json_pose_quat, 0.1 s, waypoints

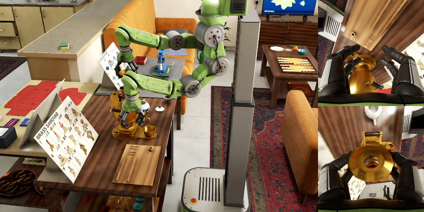R 566 51 346, -1 0 -100, -99 14 1, 67, tips 19 -46 146, 18 37 146, -18 38 146, -18 -35 146. L 471 353 221, 5 -8 -100, 84 55 0, 50, tips 18 33 147, 18 -33 147, -18 -33 147, -18 33 147. Base. Camera 102 1729 1111, 14 -86 -49, -99 -15 -2
{"right": {"position": [0.566, 0.051, 0.346], "rotation": [0.004, 0.656, -0.755, -0.001], "gripper": 0.067, "thumb": [0.019, -0.046, 0.146], "index": [0.018, 0.037, 0.146], "middle": [-0.018, 0.038, 0.146], "ring": [-0.018, -0.035, 0.146]}, "left": {"position": [0.471, 0.353, 0.221], "rotation": [0.043, 0.476, 0.878, -0.023], "gripper": 0.050, "thumb": [0.018, 0.033, 0.147], "index": [0.018, -0.033, 0.147], "middle": [-0.018, -0.033, 0.147], "ring": [-0.018, 0.033, 0.147]}, "base": [0.000, 0.000, 0.000]}

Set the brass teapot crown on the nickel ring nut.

{"right": {"position": [0.571, 0.108, 0.339], "rotation": [0.001, 0.664, -0.748, -0.001], "gripper": 0.052, "thumb": [0.018, -0.038, 0.146], "index": [0.018, 0.027, 0.145], "middle": [-0.018, 0.026, 0.145], "ring": [-0.018, -0.024, 0.145]}, "left": {"position": [0.471, 0.352, 0.221], "rotation": [0.044, 0.474, 0.879, -0.025], "middle": [-0.018, -0.034, 0.147]}}
